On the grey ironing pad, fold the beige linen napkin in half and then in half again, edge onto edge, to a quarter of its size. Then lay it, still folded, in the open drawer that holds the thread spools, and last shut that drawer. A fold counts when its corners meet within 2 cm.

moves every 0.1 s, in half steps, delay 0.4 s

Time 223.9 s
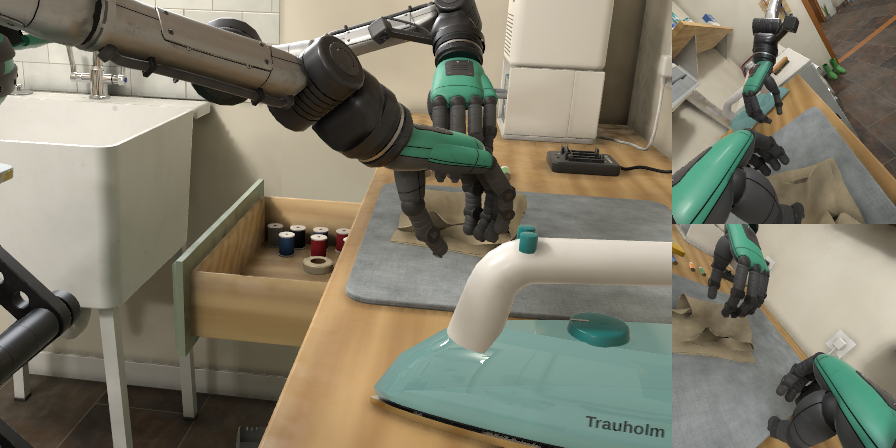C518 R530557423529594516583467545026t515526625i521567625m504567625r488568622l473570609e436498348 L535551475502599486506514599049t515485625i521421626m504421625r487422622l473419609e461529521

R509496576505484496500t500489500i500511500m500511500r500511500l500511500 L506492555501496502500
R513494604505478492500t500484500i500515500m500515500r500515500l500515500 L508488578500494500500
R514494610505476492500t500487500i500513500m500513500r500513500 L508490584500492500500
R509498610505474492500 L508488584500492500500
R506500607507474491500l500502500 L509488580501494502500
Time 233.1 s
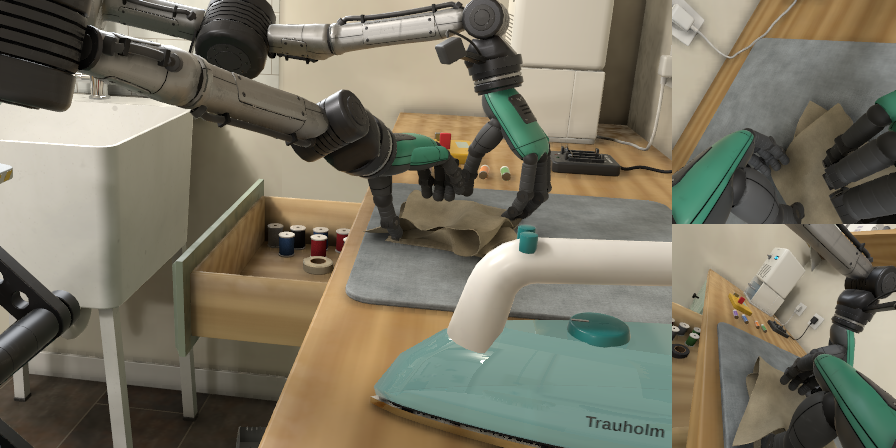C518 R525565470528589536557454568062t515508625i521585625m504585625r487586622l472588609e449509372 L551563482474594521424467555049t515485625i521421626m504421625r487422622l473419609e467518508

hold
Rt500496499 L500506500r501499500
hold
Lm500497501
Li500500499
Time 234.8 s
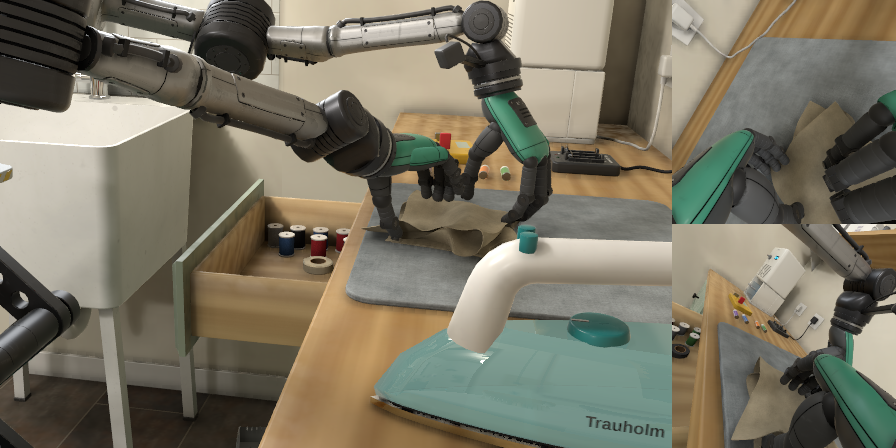C518 R524566470529589536557454568062t515508624i521585625m504585625r487586622l472588609e449509372 L551564482475594521424467556048t515485625i521422626m504423625r487420622l473419609e466519508

R488502490 Lm501494501
R486502490
R488502492 Lm500493501
R490502491t500498500 Lm500493501
R493502494
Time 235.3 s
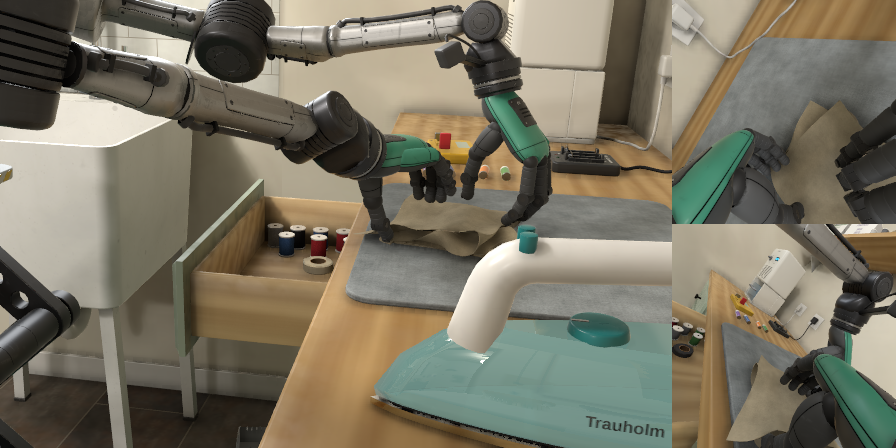C518 R521566468529589536557454568063t515507624i521585625m504585625r487586622l472588609e447512368 L551564482475594521424467556048t515485625i521422626m504422625r487421622l473419609e466519508

hold
R500502500
hold
Rt500496501
Lm500494502
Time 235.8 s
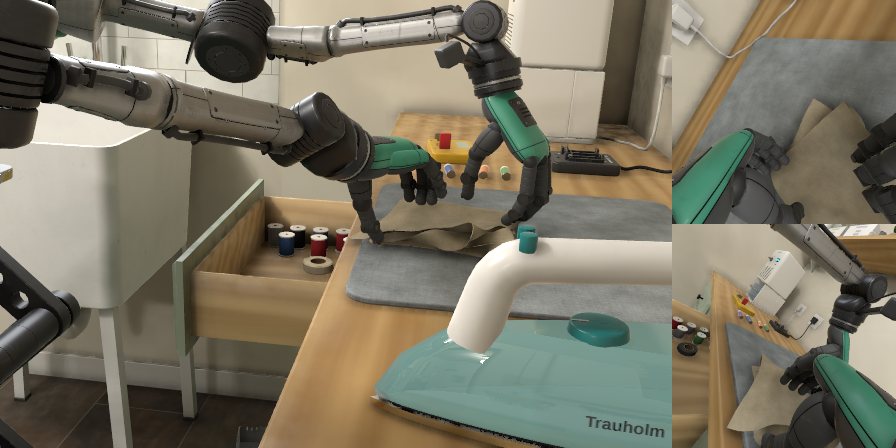C518 R518566466529589536557454568062t515509624i521585625m504585625r487586622l472588609e445513365 L551563482475594521424467556048t515485625i521422626m504421625r487421622l473419609e466519508

Lr501500500
R501494497
R502478493t501495499
R506458476t501498499
R508446452t500502499 Lr499500500
R512456429496506501500
R514478413494514507500
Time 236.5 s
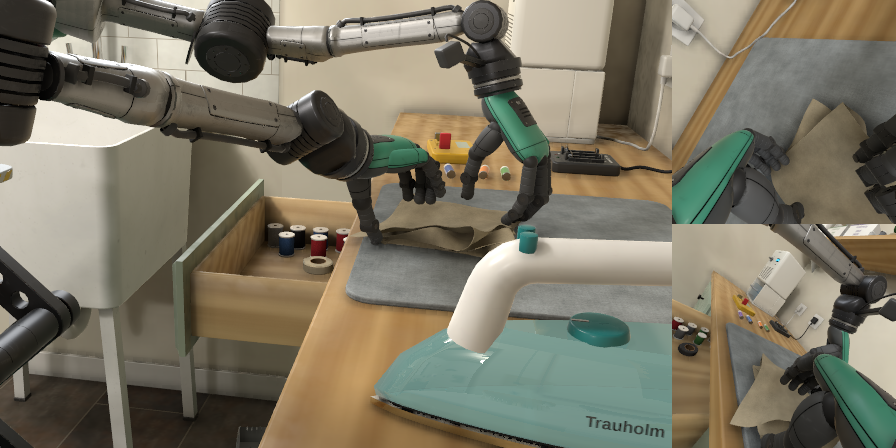C518 R518565466528589536557454568064t515506625i521585625m504585625r487586622l472588609e445513364 L552563482475595521424467556048t515485625i521422626m504421625r488421622l473419609e466519508

R514496413493518509500t500501500 Lm500495501
R514500422493518509500
R512502436492514507500
R510502447493512505500 Lm500495501
R506500466495508504500
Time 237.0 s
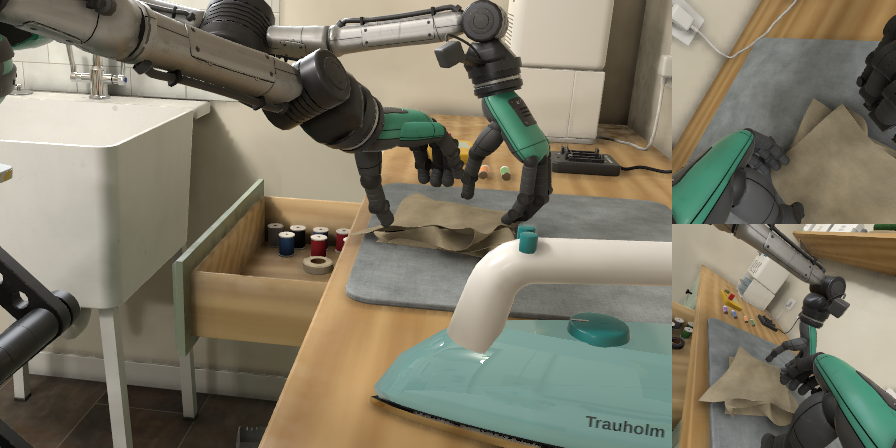C518 R521556452529590533561456566063t515507624i521585625m504585625r487586622l472588609e442500356 L552563482475595521423467556048t515485625i521422626m504421626r487421622l473419609e466519508

R503502484
hold
hold
Lr501500500
Lm500496502
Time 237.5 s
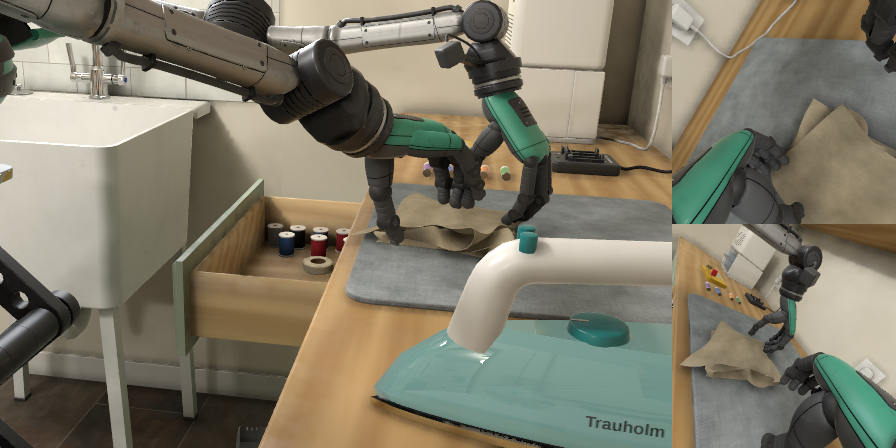C518 R523556436527593524571464560062t515508624i521585625m504585625r487586622l472588609e438497351 L552563482475595521423467556048t515485625i521422626m504421625r487421622l473419609e466519508

L496502501t500497500i500503500m500501501r500503500l500503500
R504500500501498497500 L494486502t500494499i500504499m500501500r500507500l500506500
R508500504503496497500 L492468501500498500500t501481496i500510498m500504498l500507500
R510500505507494495500 L488454496495496491500t500495499i500503499m500503499r500503500l500503500
R511500511509490495500e511474519 L478456491490492485500t500505501i500497501m500501501r500497500l500497500
R508504521509488495500 L470468488485488478500m500500501r500497500
R516496509508490493500e525408567 L467480485482486475500
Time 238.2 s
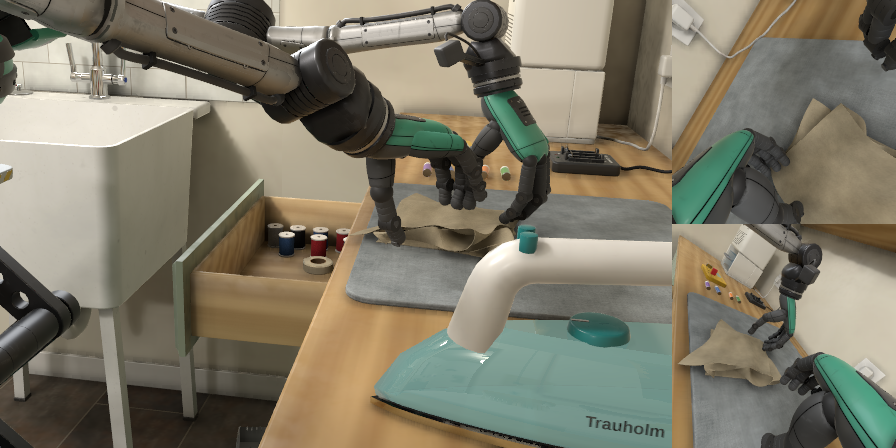C518 R524556435527593524571463560062t515508624i521585625m504585625r487586622l472588609e438496351 L551563482474594521424467556044t515482625i521425626m504423626r488424622l473422609e466519509

R522494496507494491500e520414565 L467488485481484473500
R524488491505494492500e511456547 L466488483481484473500
R515504501506492493500e512504521 L464492479481484473500
R518500502508490493500e511516513 L466490478483484472500
R517500504508490493500e511518511 L466494477486482473500
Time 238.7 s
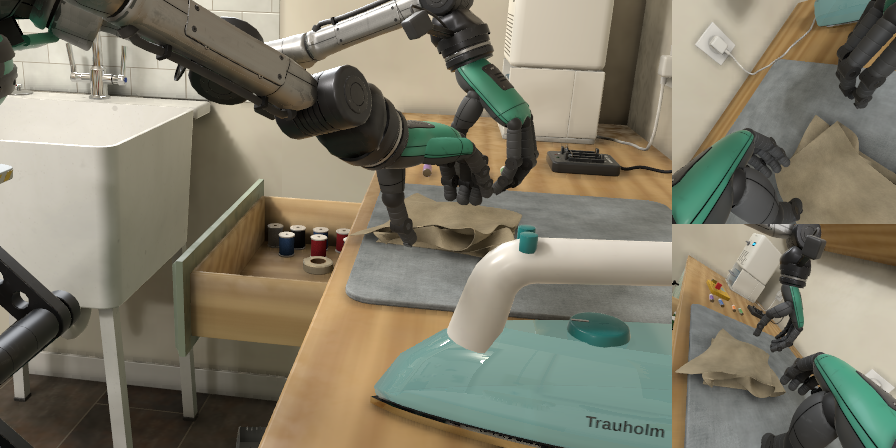C518 R526557438529590532565457562062t515508624i521585625m504585625r487586622l472588609e442487358 L547554479486598513417482552041t515481624i521425626m504425625r488425622l473422609e461530522

R517500504506492493500e508522505 L462498474490480474500
R515500505506492493500 L459504471493478475500
R517500504508492493500 L458506469493476475500
R517500506508492493500 L460504468493474477500
R514504510509492495500e510532509 L459506466493474477500
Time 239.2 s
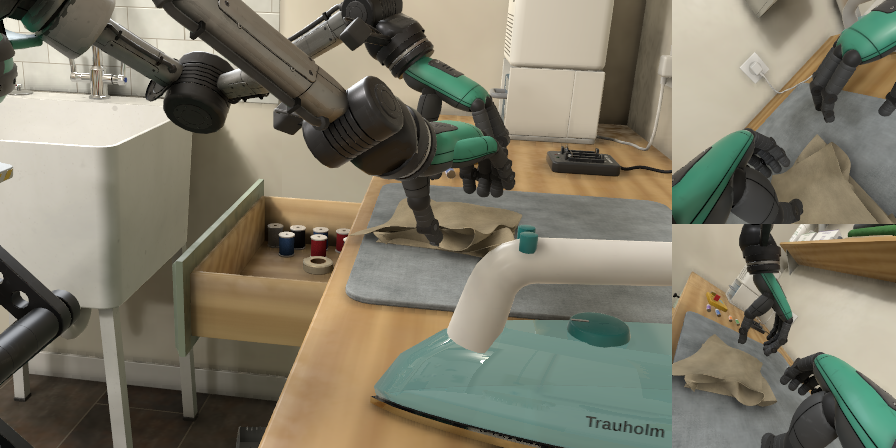C518 R533555438533585541556448564062t515508624i521585625m504585625r487586622l472588609e445483365 L539552473514599497409514538042t515481625i521425626m504425625r488425622l473422609e449542532

R511508517e508536505 L461506465495474476500
R510510522e506534504 L462508467495474476500
R508512527e507530508 L468518471495478481500
R507510525e504528505 L474528478497484486500
R503508520 L486534486
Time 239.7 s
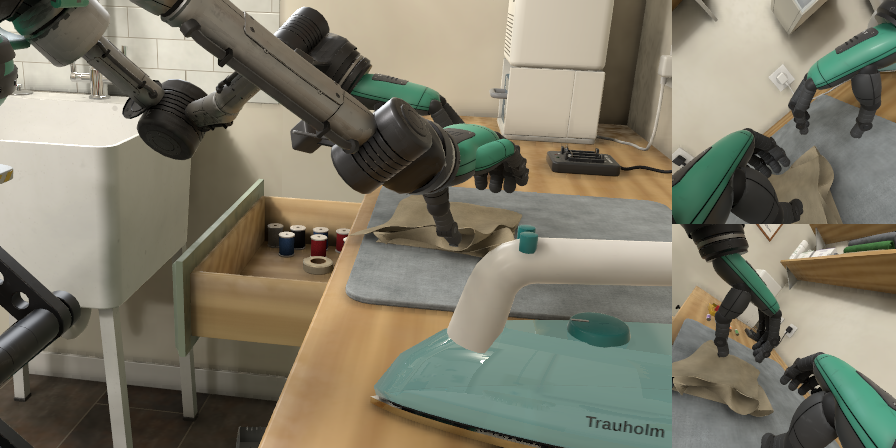C518 R537556440534580549548440564062t515508624i521585625m504585625r487586622l472588609e447489368 L529553465537593496409537517042t515481625i521425626m504425625r488425622l473422609e440553532

R502504512 L492530490
L497518497
hold
L500500500
hold
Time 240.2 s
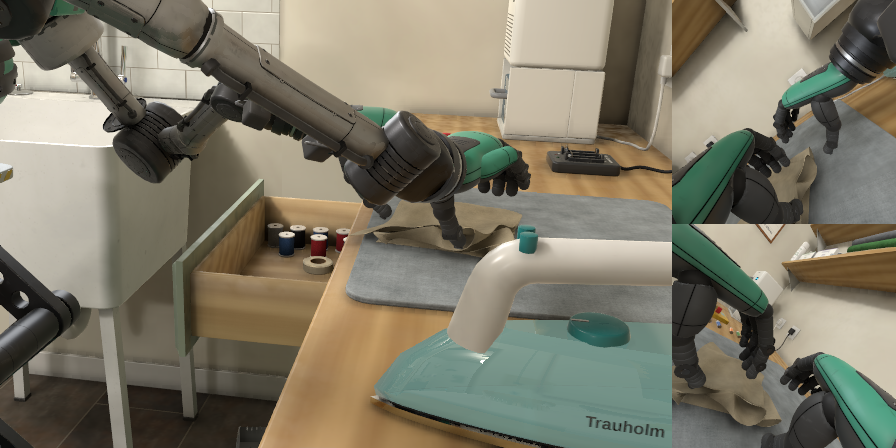C518 R539558446534580550548440564062t515508624i521585625m504585625r487586622l472588609e449496370 L523558458552586500414552501042t515481625i521425626m504425625r488425622l473422609e433560526

R499500503 L500500500
R500504513 L501506502499500498500e503498507
R501506525 L502510506
R499508532 L503514507
R499506532499500498500 L504512509
R500510530 L502512512
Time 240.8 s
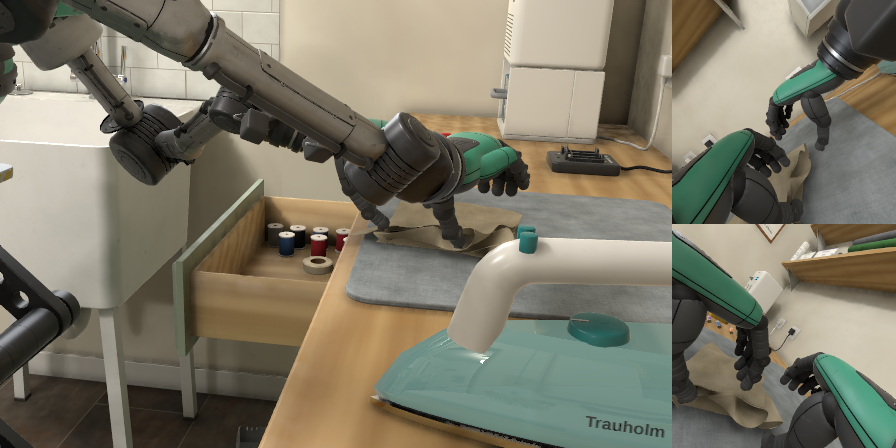C518 R539559447534580550548440564062t515508624i521585625m504585625r487586622l472588609e449496370 L522560457551586501414551501042t515481625i521425626m504425625r488425622l473422609e432560526

R503508531 L502510512
R506506528 L502510510
R506504521 L503508507
R502502512
hold
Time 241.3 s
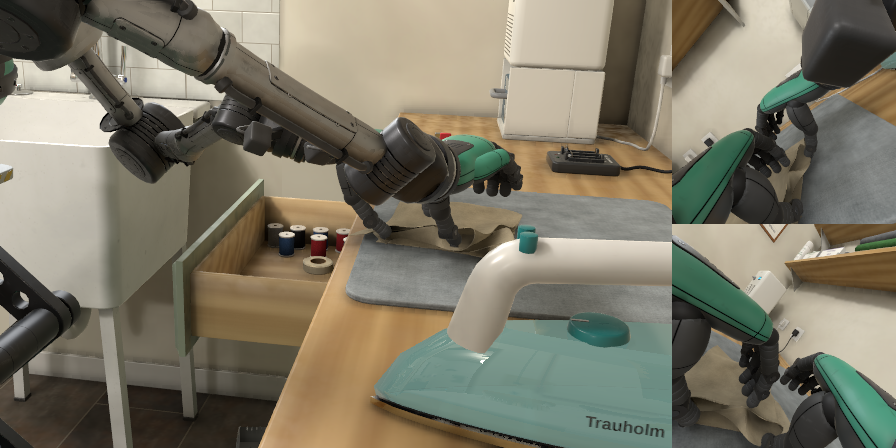C518 R539561455535580550547440564062t515508624i521585625m504585625r487586622l472588609e450500374 L523564460552585501415552501042t515481625i521425626m504425625r488425622l473422609e431560528

L498500501
hold
hold
L500500500
L500502500
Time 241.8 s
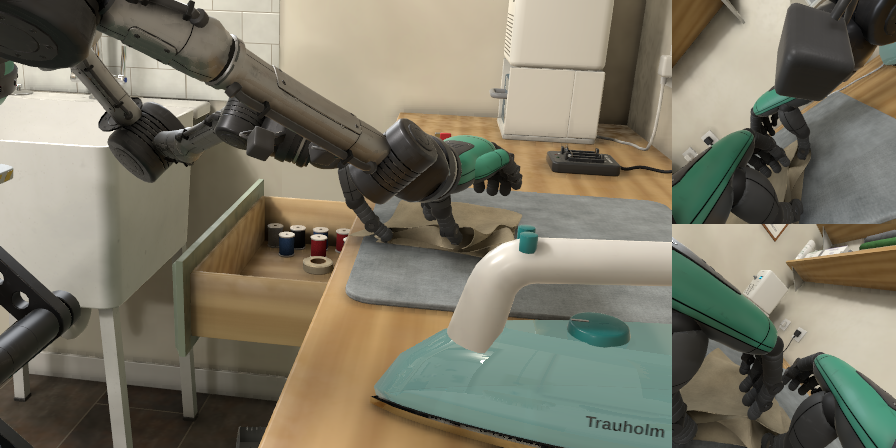C518 R540562459535580549547440564062t515508624i521585625m504585625r487586622l472588609e451501378 L524565461552585500415552501042t515481625i521425626m504425625r488425622l473422609e430560530

hold
L500504500
hold
L500504500
hold
R500500500
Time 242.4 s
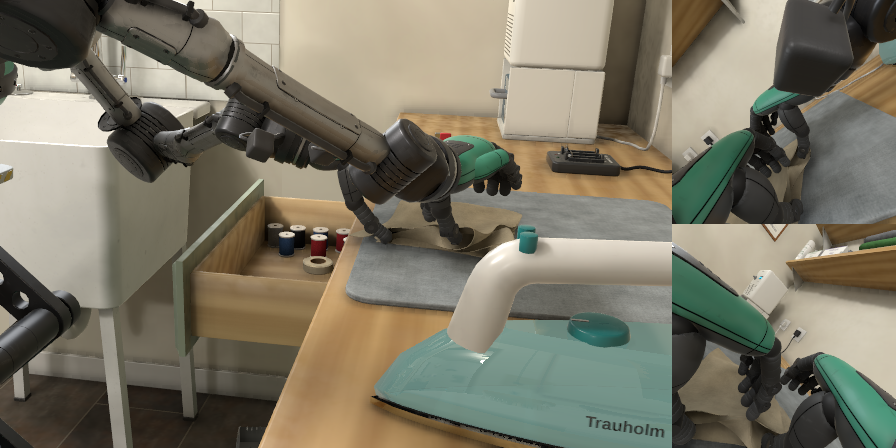C518 R540562459535580550547440564062t515508624i521585625m504585625r487586622l472588609e451501378 L523565461552585500415552501042t515481625i521425626m504425625r488425622l473422609e430560530

L500502500
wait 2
R501504502 L500502500
R501508502
R501512504 Lt500502500
R501510504
R501506502
hold
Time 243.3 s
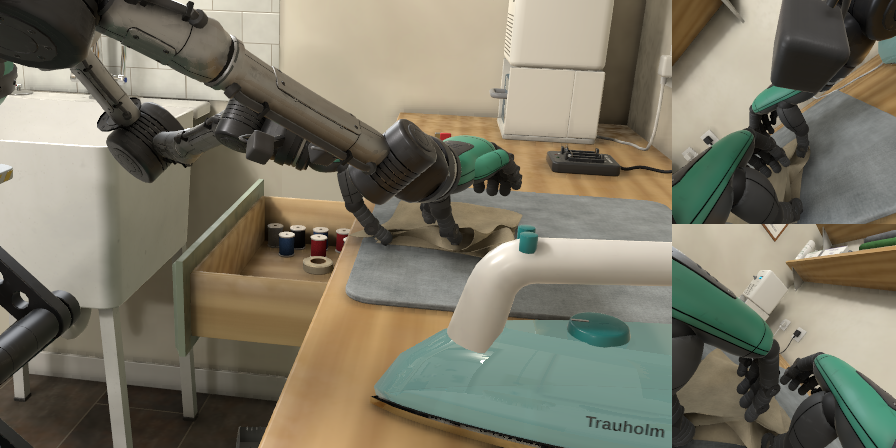C518 R540562459535580550547440564062t515508624i521585625m504585625r487586622l472588609e451502378 L523566461552585500415552501041t515481624i521425626m504425625r488425622l473422609e430561530

Lt500503500
hold
hold
R500502500
hold
R500502500
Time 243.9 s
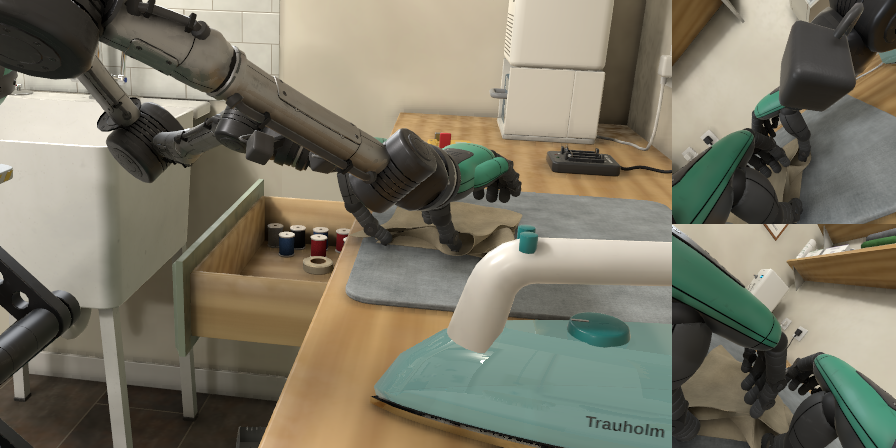C518 R540564460535580550547440564062t515508624i521585625m504585625r487586622l472588609e452503379 L523566461552585500415552501041t515481624i521425626m504425625r488425622l473422609e430561530

R500504500 Lt499503501
Lt499504501
R501504502
R504504500
R508504499
R513504500t499498501
R518504497
R521504499
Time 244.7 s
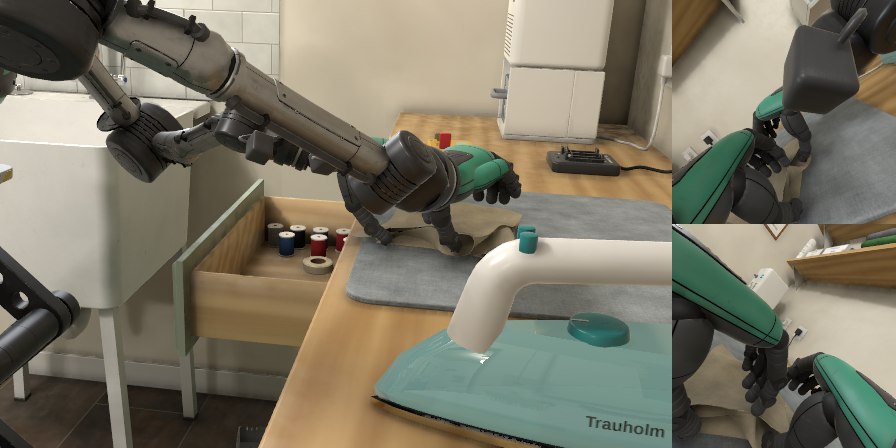C518 R540564460535580549547440564061t515509624i521585625m504585625r487586622l472588609e452503379 L523566461552585500415552501041t515481624i521425626m504425625r488425622l473422609e430561530

R523504498t497497500 Lt500505501
R523504498t497496499
R524504495t496496499 Lt500505500
R524504495t496496499 Lt500506500
R524504495t497496500
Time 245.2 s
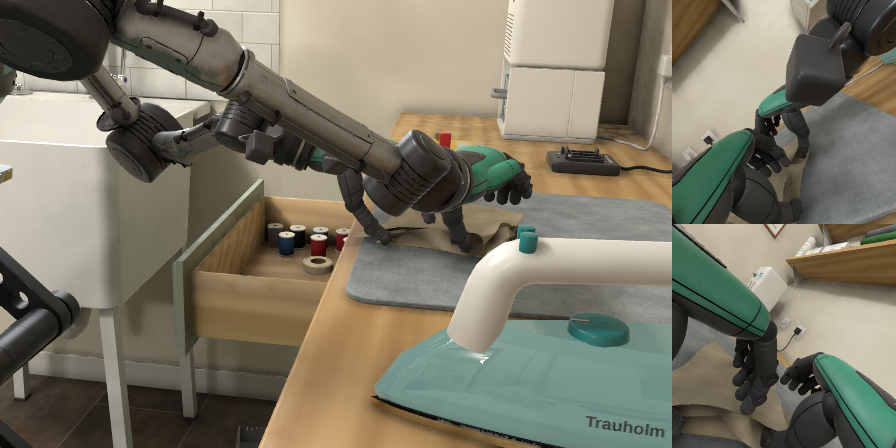C518 R544564459534580550547440564060t517510625i521585625m504585625r487586622l472588609e452504383 L523566461552585500415552501041t515481624i521425626m504425625r488425622l473422609e430561530

R520504497t497496500
R516506496
R512504498
hold
Rt496496500
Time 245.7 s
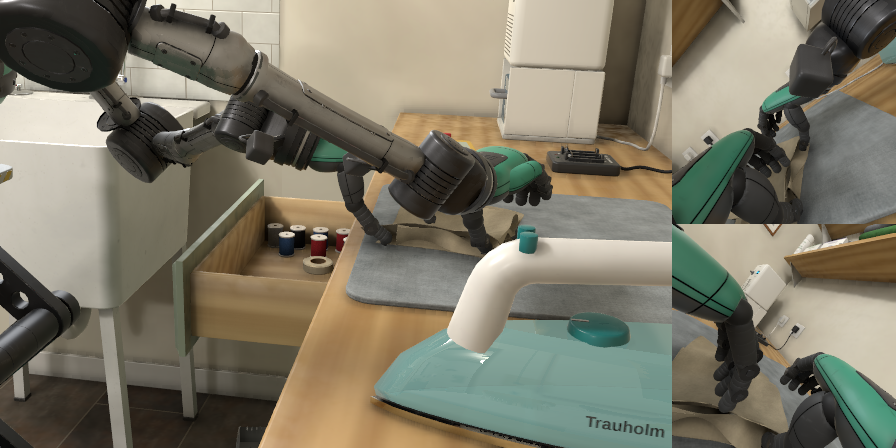C518 R549564458534580550547440564062t516509624i521585625m504585625r487586622l472588609e453506390 L523566461552585500415552501041t515481625i521425626m504425625r488425622l473422609e430561530

hold
hold
Rt497496499
Lt499506500
hold
hold
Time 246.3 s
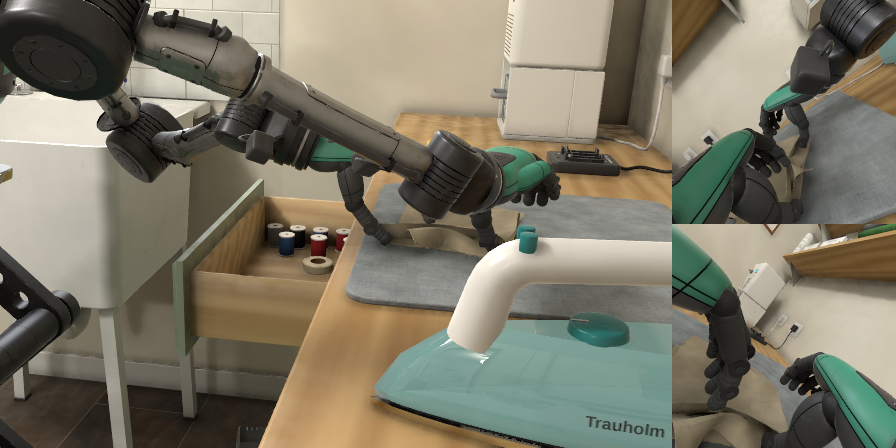C518 R551564458535580549547440564062t515508624i521585625m504585625r487586622l472588609e453508393 L523566461552585500415552501042t515481624i521425626m504425625r488425622l473422609e430561530

hold
Rt497496500 Lt499505500
Lt499504500i500502500m500501500r500501500l500502500
L499492492t499500500r500505500l500506500
L496478484499502498500t501487498i500508498m500504499r500506500l500507500
L501464474498510494500t503472493i500515496m500507498r500505500
L509460467499518492500t504461486i500521494m500511497r500504500l500503500
L525470471499516492500t499509502i500494502m500499501r500498500l500497500
L543486484500508496500
L544512492i500488503
L530530495
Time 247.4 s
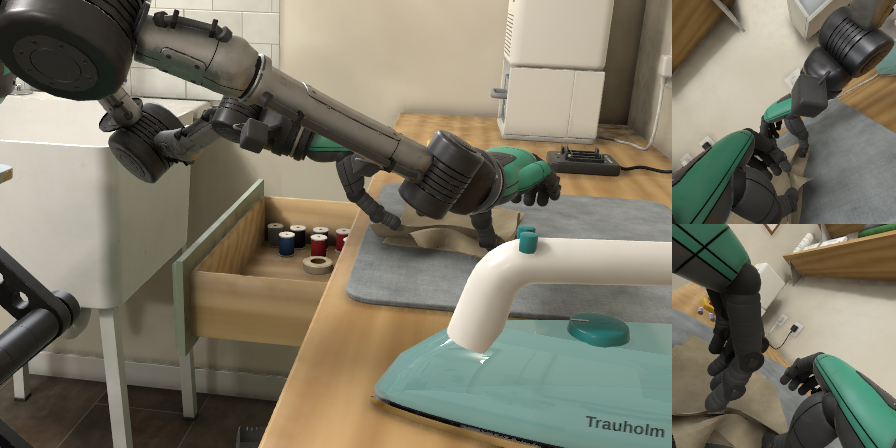C518 R551564458535580549547440564062t515508624i521585625m504585625r487586622l472588609e453508393 L523561457554584498416554504013t517462620i521438623m504431624r488431622l473429609e431560529

Rt498496500 L512538498
L504532500
L501522502e496500506
hold
hold
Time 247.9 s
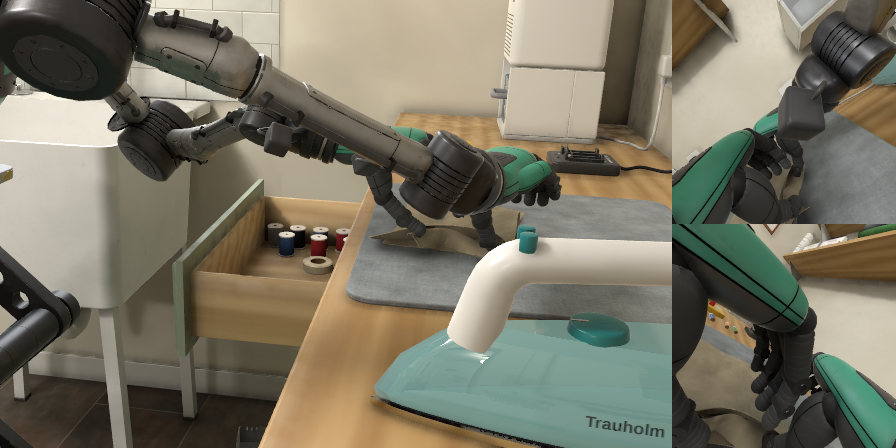C518 R551564458535580549547440564062t515508624i521585625m504585625r487586622l472588609e453508393 L531561454556583495418556509033t515477624i521429626m504429625r488428622l473426609e435559526

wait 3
L502502499
L502504499
L502504499
L500504500
L500504500
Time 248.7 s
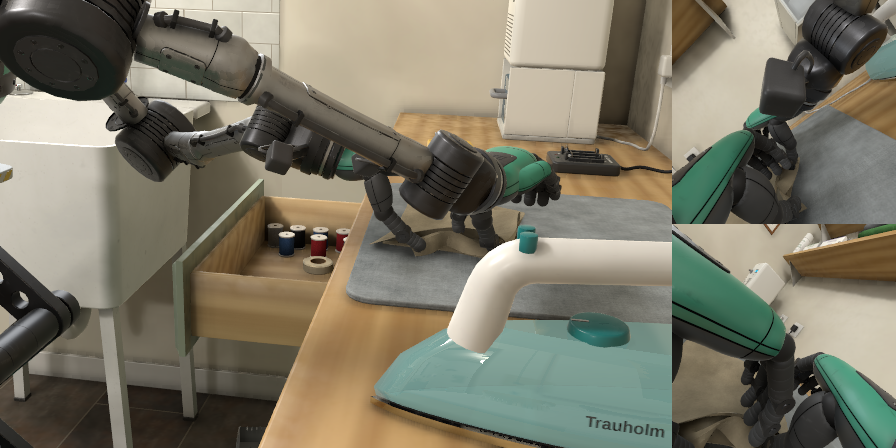C518 R551564458535580549547440564062t515508624i521585625m504585625r487586622l472588609e453508393 L532566454556583495418556509034t515478624i521429626m504429625r488428622l473426609e434559526

L500504500500502500500
Rt499496500 L497504499500508500500t500501501
L496504500500514500500
L491502499500520500500
Rt499495500 L489502498500526500500t501504501
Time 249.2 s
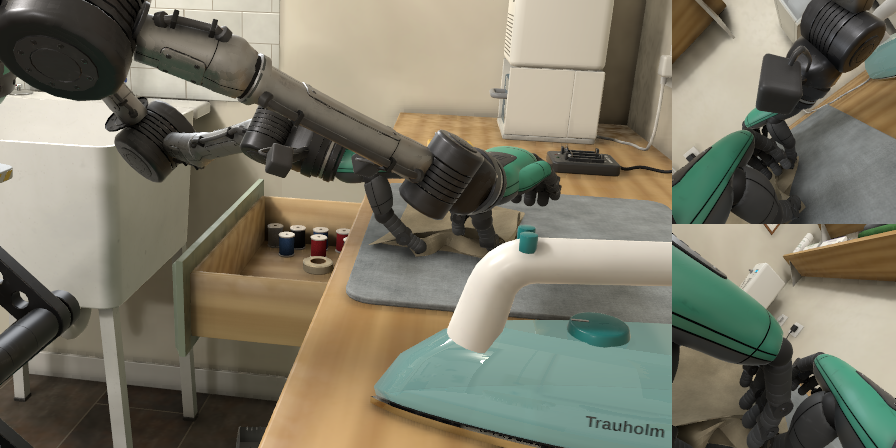C518 R551564458535580549547440564062t515508624i521585625m504585625r487586622l472588609e453508393 L532566454556583495418556509033t515477624i521429626m504429625r488428622l473426609e434559526

L487502499500530500500t501505501
L485502499500532500500t501506501
L485502499500534500500t501507501
L485502499500532500500t501508501
L487504499500530500500
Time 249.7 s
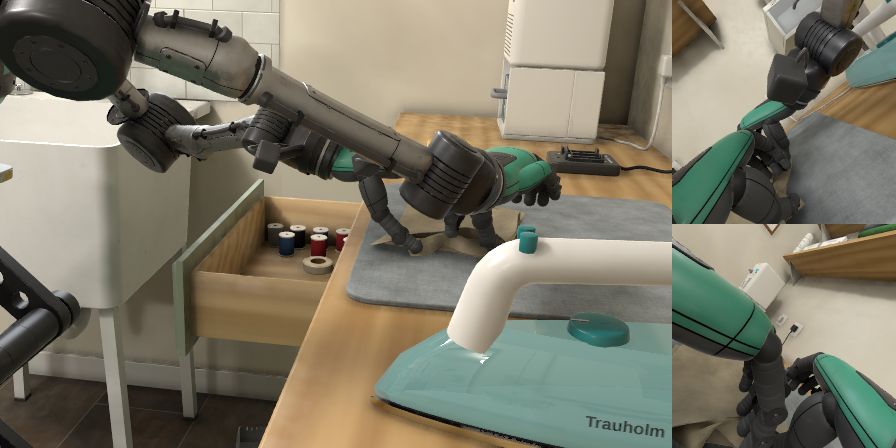C518 R551564458535580549547440564062t515508625i521585625m504585625r487586622l472588609e453508393 L530567453554583486421556523031t515474624i521429626m504429625r488428622l473426609e434557532

L489504498500526500500t501509501
L491504499500520500500
Rt499496499 L494504500499514503500t501510501
Lt501510500
hold
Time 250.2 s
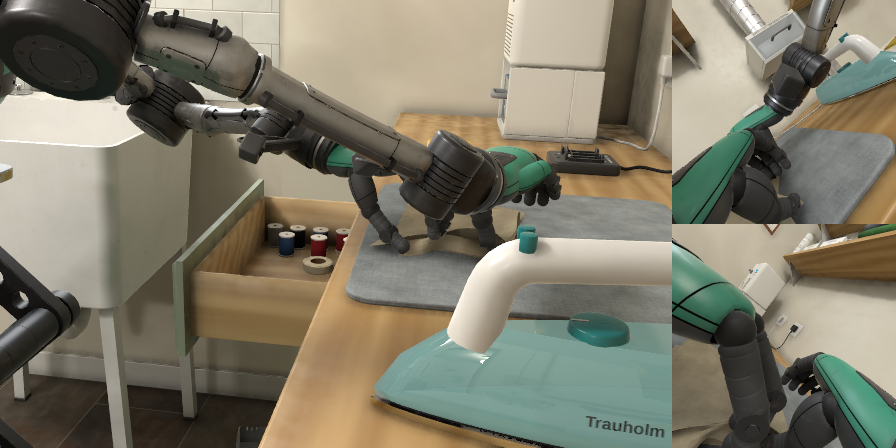C518 R551564458535580549547440564062t515508625i521585625m504585625r487586622l472588609e453508393 L526567452549583472430556544031t515475624i521429626m504429625r488428622l473426609e434549544

L500504500500500500500t500510501
Lt500510501
hold
L500506500
R502500499
R506496500
R511496500
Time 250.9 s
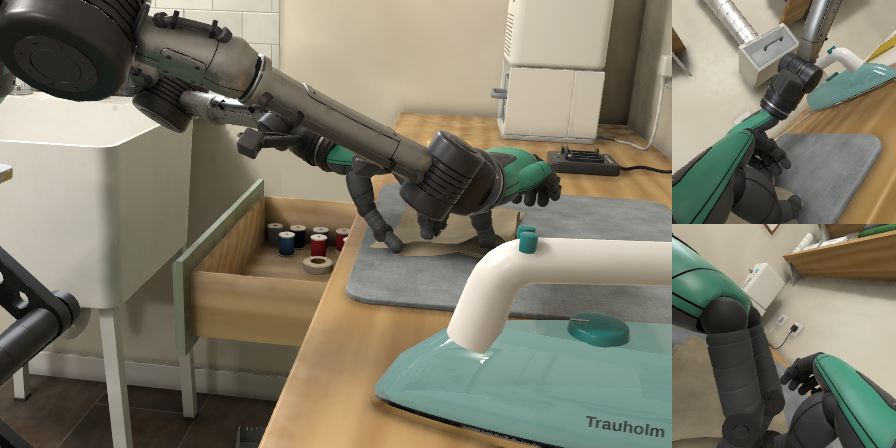C518 R551564458535580549547440564062t515508624i521585625m504585625r487586622l472588609e453508393 L525567452546583468434556550034t515478624i521429626m504429625r488428622l473426609e435545548

R511498500t499498501
R506500500 Lt500510501
Rt499500501
Rt499501500
Rt499501500 Lt500510502
Rt500501500
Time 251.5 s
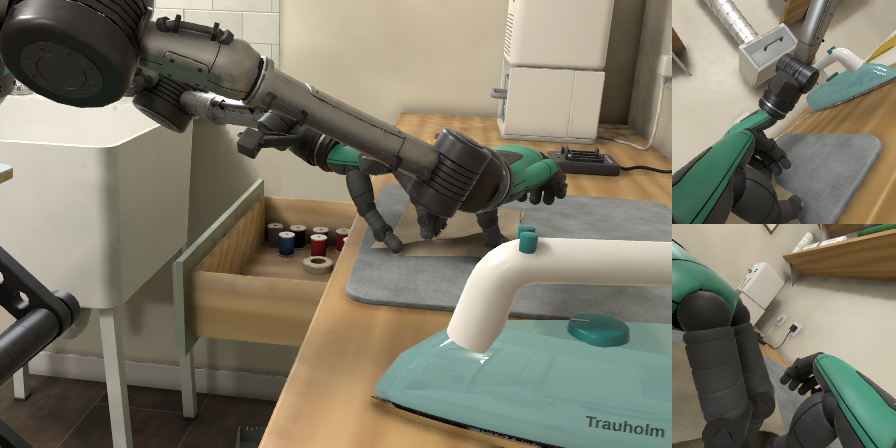C518 R553564458535580549547440564066t514505624i521585625m504585625r487586622l472588609e453510395 L525567452546583468434556550034t515478624i521429626m504429625r488428622l473426609e435545548

Rt500502500 L496506501
L494504502
Rt500502499 L490504502
L486504503
L483504506t501510500
L484504508
L486504509t501509500
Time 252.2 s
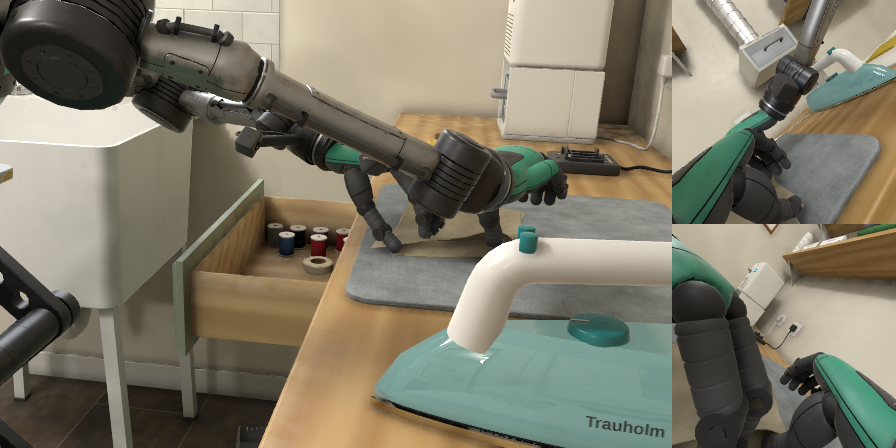C518 R553564458535580549547440564063t515507625i521585625m504585625r487586622l472588609e453510396 L524566452546583468434556550034t515478625i521429626m504429625r488428622l473426609e435545548

L489504511t501508500
Rt500500501 L492504514
L496504517
L500502517t500507501
L501502515
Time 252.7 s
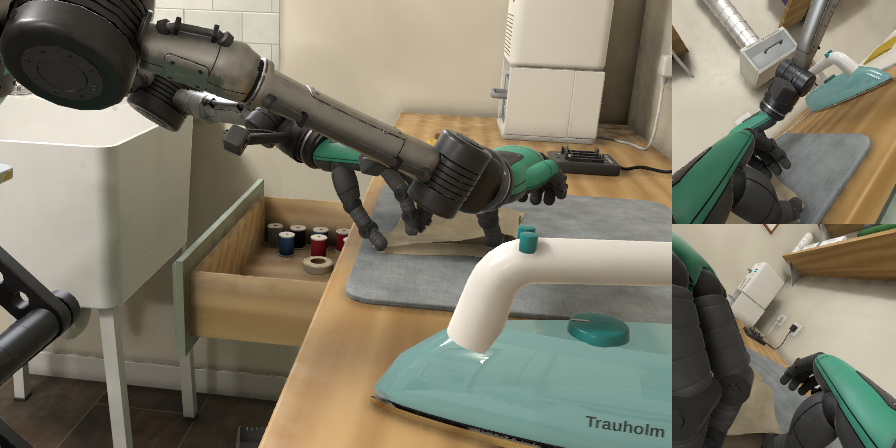C518 R553564458535580550547440564062t515508624i521585625m504585625r487586622l472588609e453510396 L520566454546583468434556550036t515479625i521429626m504429625r488428622l473426609e433545550

L502504512t498506501
L502504510t498505500
Rt499501499 Lt497505500
Lt497504500
Lt497504500
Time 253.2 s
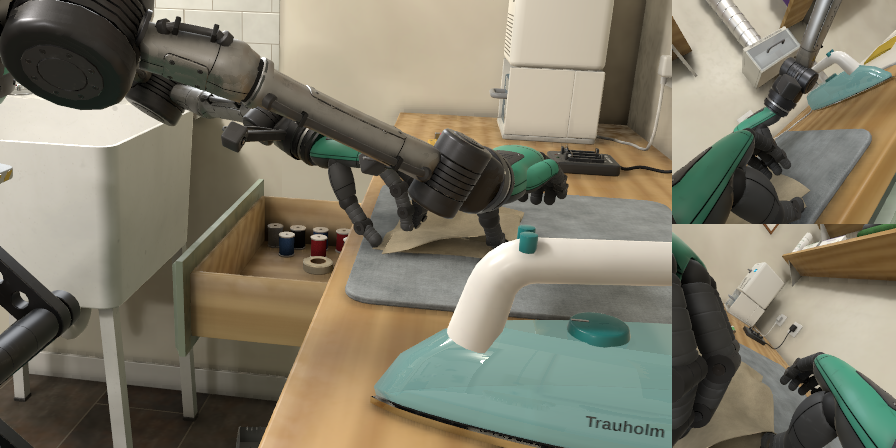C518 R553564458535580549547440564063t515508625i521585625m504585625r487586622l472588609e453510396 L520566457546583468434556550037t517480625i521429626m504429625r488428622l473426609e431543553

Lt497504500
Lt497503500
L504502505
L507502508
L508502510t498502501
L507502508
hold
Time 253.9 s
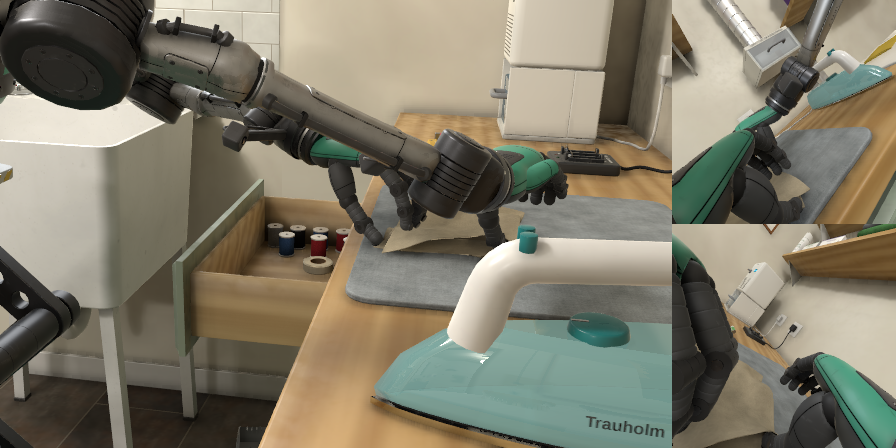C518 R553564458535580549547440564062t515508624i521585625m504585625r487586622l472588609e453510396 L519566458546583468434556550036t515480624i521429626m504429625r488428622l473426609e430543554

L503502503
hold
Lt497502500
R499500496t500505500i500496500m500496500r500496500l500496500 L503500501
R492498484t500510500i500490500m500491500r500491500l500491500e499492462 L500492500t498502499
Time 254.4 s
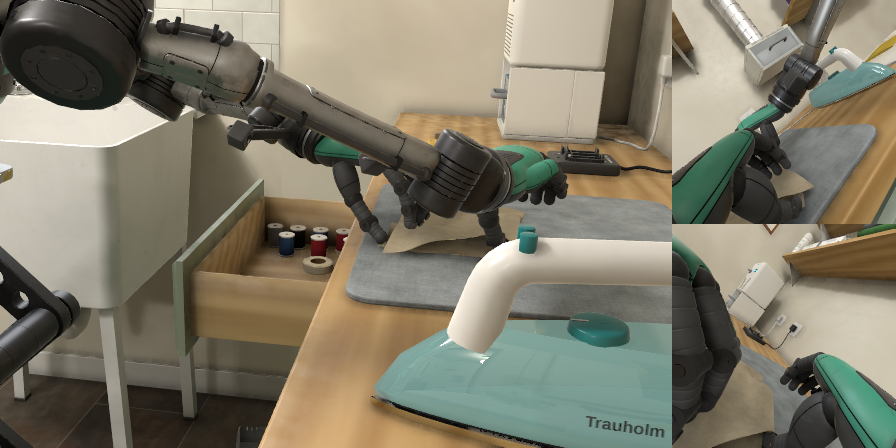C518 R553564458535580549547440564062t515509624i521585625m504585625r487586622l472588609e453510396 L521566460546583468433556550035t515479625i521429626m504429625r488428622l473426609e431542554

R482492470t500513500i500488500m500488500r500488500l500489500 L500482500
R472478455t500507500m500492500r500492500l500494500 L499470498503500501500t501500500
R464470445500502500500t501511498i500495499m500497499r500495500l500495500 L503470497504500505500t502498500
R462468439498506505500t500499500i500497500m500498500r500497500l500498500 L509474496507500508500
R460474438493512509500t500501501i500497500m500496500r500497500l500497500 L520482497511500513500
R461484442488520513500t501508499i500495499m500497499r500496500l500495500 L525488497512500515500
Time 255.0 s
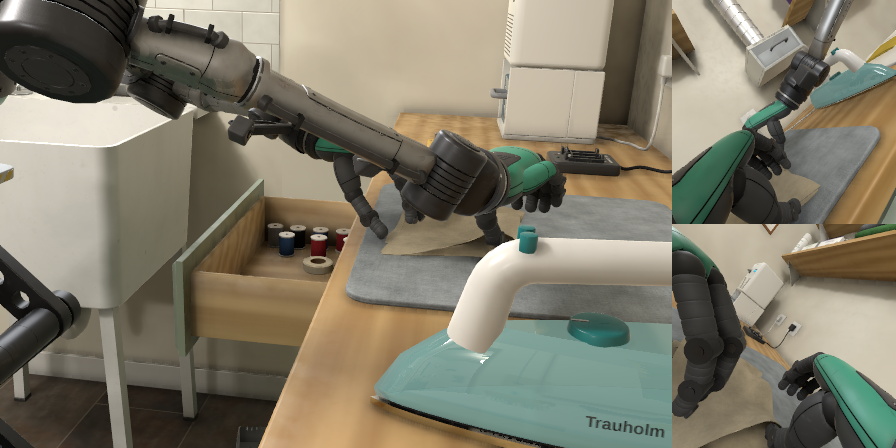C518 R551563454535580549547440564040t515519624i521575625m504575625r487576622l472577609e453508389 L521564460546583468433556550037t513480624i521429626m504429625r488428622l473426609e431541555

R463494446486524514500t500499500i500500501m500499500r500499500l500500499 L528492496509500514500
R465498447485524516500t500502500i500499500m500499500l500500499 L535496497505500509500
R466498449485524516500t501513497i500492499m500496500l500501500 L539502502
R470498456486522514500t500499501i500501500m500500501 L533512503
R476500464489518511500i500503500 L520520503
